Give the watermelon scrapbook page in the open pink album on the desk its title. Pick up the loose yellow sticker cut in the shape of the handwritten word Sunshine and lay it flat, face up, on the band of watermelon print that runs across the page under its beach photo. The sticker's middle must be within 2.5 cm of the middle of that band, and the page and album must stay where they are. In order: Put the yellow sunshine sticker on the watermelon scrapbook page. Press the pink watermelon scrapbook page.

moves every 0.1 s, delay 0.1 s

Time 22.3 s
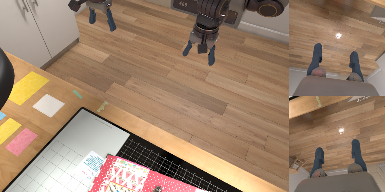C551 R467606413500600500414500551072e501534467 L546616382500600500414500551072e599536407

hold
B504502500
B515506500
B529512500
B542517500
B550521500
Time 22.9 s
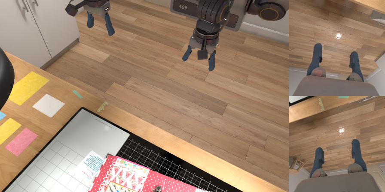C551 R465606402500600500414500551072e500534456 L544616371500600500414500551072e597535396

B553522500
B551522500
B544519500
B534514500
B520508500
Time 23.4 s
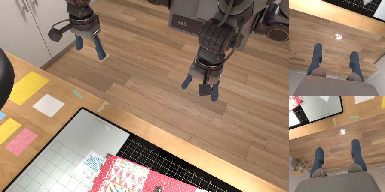C551 R461606374500600500414500551072e496534429 L540616343500600500414500551072e593536369

hold
hold
hold
hold
hold
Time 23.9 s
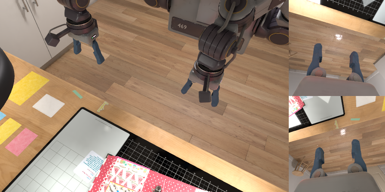C551 R461606373500600500414500551072e496534427 L540616342500600500414500551072e593536367

hold
R500518501500500500464
R500536500
R500552501
R500557501
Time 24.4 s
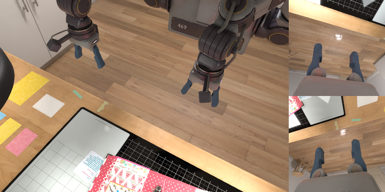C551 R461614373500600500414500551067e494536425 L540616342500600500414500551072e593536367

R500559501
R501559500
R501559500
R501558501
R501551501
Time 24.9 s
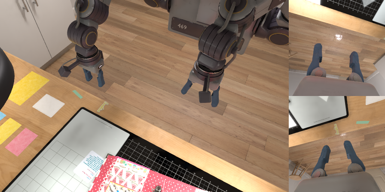C551 R461637373500600501414500551036e488544416 L540616342500600500414500551072e593536367

R501543501
R501537500
R501532500
R500523500
hold
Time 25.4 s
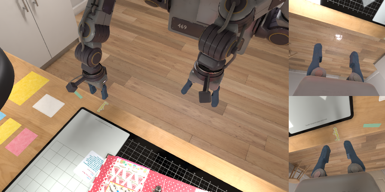C551 R461652373500600500414500551036e484551410 L540616342500600500414500551072e593536367

hold
hold
hold
hold
R500510498500500500494
R499519497
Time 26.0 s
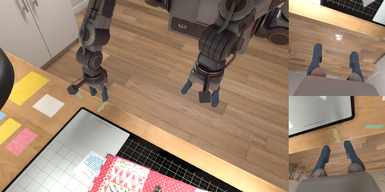C551 R461654373500600500414500551035e483552409 L540616342500600500414500551072e593536367

R499528495
R499530495
R499525496
R500519498
R500513499
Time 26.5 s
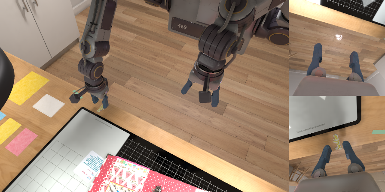C551 R461664372500600500414500551030e481560404 L540616342500600500414500551072e593536367

R500511500
hold
hold
hold
hold
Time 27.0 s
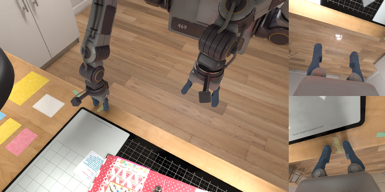C551 R461667372500600500414500551030e480561403 L540616342500600500414500551072e593536367

R500502500500500500496
R501503499
R501504499
R501504499
R501504500
R500504500
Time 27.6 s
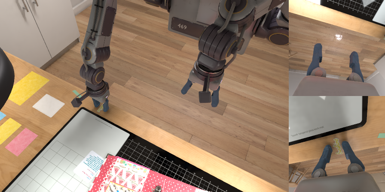C551 R461668371500600500414500551026e480563403 L540616342500600500414500551072e593536367

hold
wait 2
R500501500
R500502500500500500490
R500502500500500500490
R500502500500500500490
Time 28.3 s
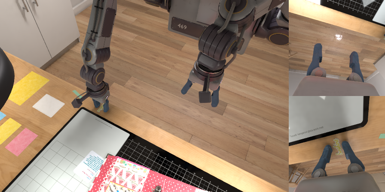C551 R461669371500600500414500551022e480563403 L540616342500600500414500551072e593535367

R500502500500500500490
hold
hold
hold
R500501500500500500497
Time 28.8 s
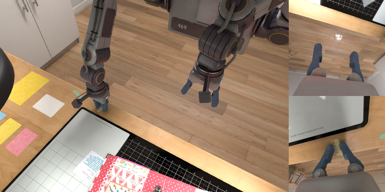C551 R461669371500600500414500551014e480563403 L540616342500600500414500551072e593536367

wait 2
R500500500
R500499500
R500498500
R500497500
R500496500
R500495500
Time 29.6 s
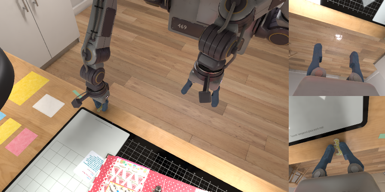C551 R461668371500600500414500551013e480563403 L540616342500600500414500551072e593536367

R500494500
R500494500
hold
hold
R500499500
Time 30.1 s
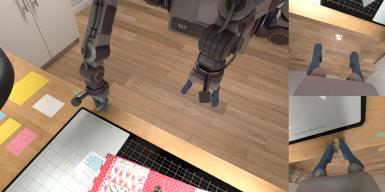C551 R461666371500600500414500551013e480561404 L540616342500600500414500551072e593536367

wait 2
R500497499500503500500
R499494498500507500500
R499492497500510500500
R498491497500511500500
R496493494500515500500
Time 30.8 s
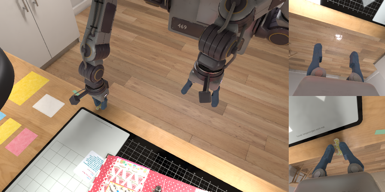C551 R461664371500600500418500558013e480560404 L540616342500600500414500551072e593536367

R494495491500519500500
R493497488500523500500
R493498487500524500500
R493498487500525500500
R492498487500525500500
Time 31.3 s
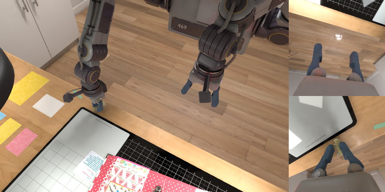C551 R458663366500600500438500579013e478562405 L540616342500600500414500551072e593536367

R492498487500525500500
R492498487500525500500
R492498486500525500500
R492498486500525500500
R492498486499525500500
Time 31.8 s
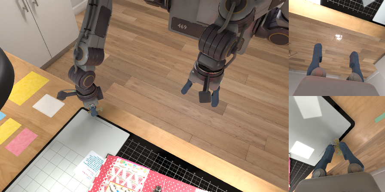C551 R455662361500600501468500595013e476565404 L540616342500600500414500551072e593536367

R492498486499525501500
R492499486499525501500
R492499486500525500500
R492499486500524500500
R493498486500524500500
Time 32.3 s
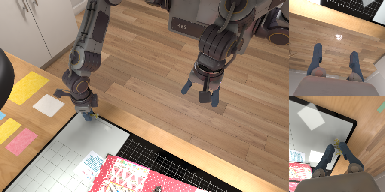C551 R452661356500600500501500600013e475570402 L540616342500600500414500551072e593536367

R493498487500525500500
R493498487500524500500
R493499487500522500500
R493500488500518501500
R495500492499512500500
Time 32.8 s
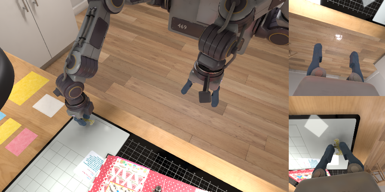C551 R449661351500600500532499595013e475575400 L540616342500600500414500551072e593536367

hold
R499500498
hold
hold
hold
hold
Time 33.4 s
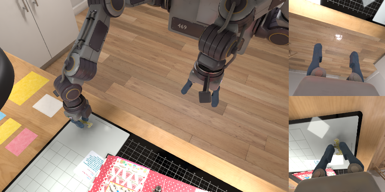C551 R448661349500600499537500593013e475576399 L540616342500600500414500551072e593536367

B502506500
B506518500
B511532500
R503500497500500500500 B515543500
B518552500
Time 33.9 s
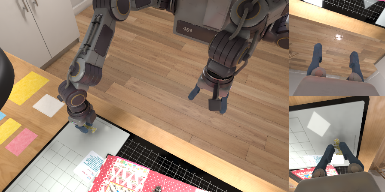C551 R456661340500600499537500593013e483576390 L548616333500600500414500551072e601536358

B519557500
B520560500
B520559500
B519555500
B517548500
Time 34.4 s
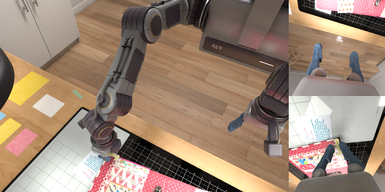C551 R478661315500600500537500593013e505576365 L570616308500600500414500551072e623536333

B513538500
B509526501
B505513501
hold
hold
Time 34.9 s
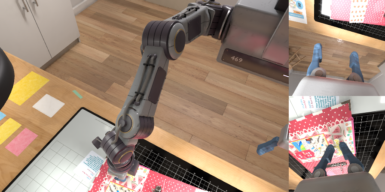C551 R487661305500600500537500593013e513576355 L578616298500600500414500551072e631536323

hold
hold
hold
hold
R500501500
R502504500
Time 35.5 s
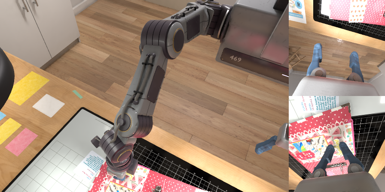C551 R486661305500600500537500593013e513576355 L578616298500600500414500551072e631536323

R503508499
R505511499
R505512499
R504510499
hold
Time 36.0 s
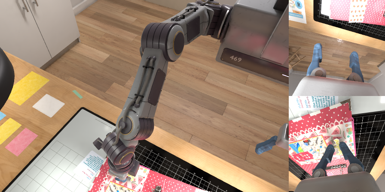C551 R488664305500600500537500593013e513579354 L578616298500600500414500551072e631536323

R500504500
R500504500
R500504500
R500503500
R500502500
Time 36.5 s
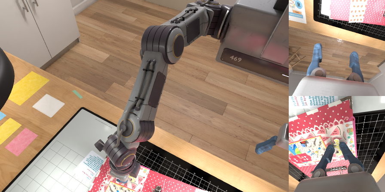C551 R488666305500600500537500593013e513580354 L578616298500600500414500551072e631536323

hold
hold
hold
R500500500500500500509
hold
hold
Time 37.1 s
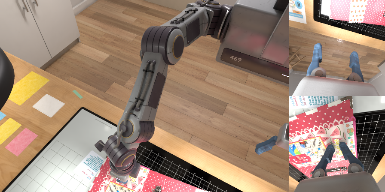C551 R488666305500600500537500593015e513580354 L578616298500600500414500551072e631536323

hold
hold
hold
R500498500
R500493500
R500489500
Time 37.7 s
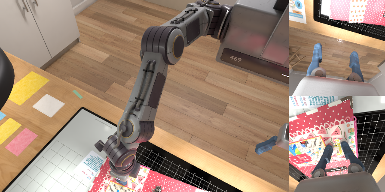C551 R488665305500600500537500593022e513579354 L578616298500600500414500551072e631536323

R500486500
R501482501500500500540
R502476504500500500540
R503472506500500500540
R504470507500500500540
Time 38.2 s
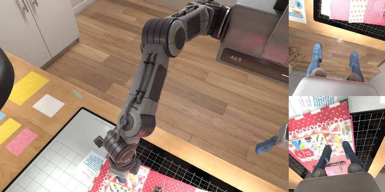C551 R488658306500600499537501593036e513573356 L578616298500600500414500551072e631536323

R506470510500500500536
R508472514
R510473518
R511475520
R512476521
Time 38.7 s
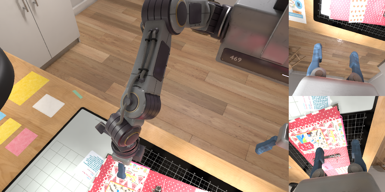C551 R491647311500600499537501593072e513562362 L578616298500600500414500551072e631536323

R512476521
R512476521
R512476521
R510480518
hold
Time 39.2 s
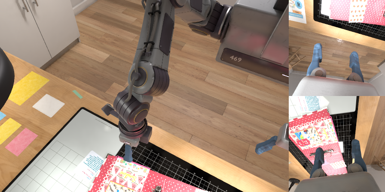C551 R496638319500600499537501593072e514552371 L578616298500600500414500551072e631536323

hold
R501498502
hold
hold
hold
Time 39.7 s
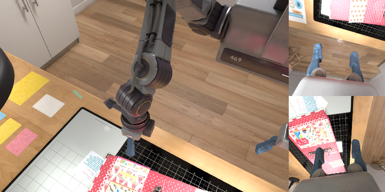C551 R497636320500600499537501593072e514551372 L578616298500600500414500551072e631536323

hold
hold
hold
hold
hold
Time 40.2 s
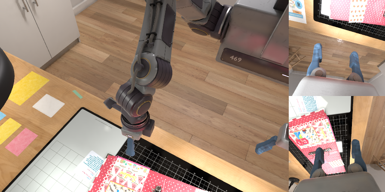C551 R497636320500600499537501593072e514551372 L578616298500600500414500551072e631536323

done
